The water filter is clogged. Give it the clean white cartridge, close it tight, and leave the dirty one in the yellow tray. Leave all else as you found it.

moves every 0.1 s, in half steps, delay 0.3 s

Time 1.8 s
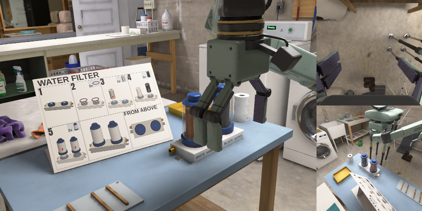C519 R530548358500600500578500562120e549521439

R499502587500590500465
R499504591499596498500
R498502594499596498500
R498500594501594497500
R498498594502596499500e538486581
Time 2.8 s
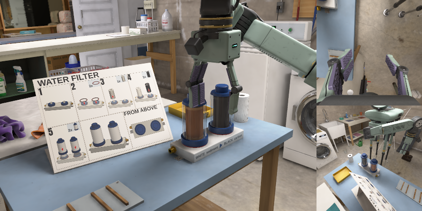C519 R530549402500600500560500420075e562514482

R499504591502594499500e555492559
R499502591502594499500e550504557
R498502590500594500500e548508553
R497502592500596500500e559496549
R499500591502594499500e561490542
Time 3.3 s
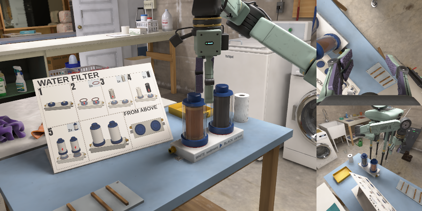C519 R530550423500600500488500401075e573513497

R500500589502594499500e551504539
R498500590500594500500e552502537
R497502590500594500500e560490529
R498500590500590500500e548500527
R498502583502584499500e539510525
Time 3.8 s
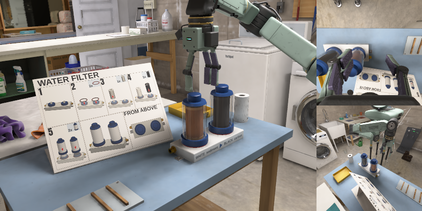C519 R529550446500600500417500444075e587514509

R498504568502568499500e531506517
R498502546502548499500
R500500522500524500500
hold
hold
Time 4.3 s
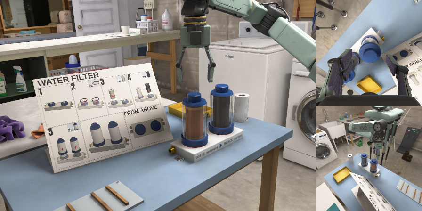C519 R528551468500600500401500515075e600514517

hold
R498506501500506500485
R497512503500516500500
R499520507500524500500
R501526508500530500500
R501528508500534500500
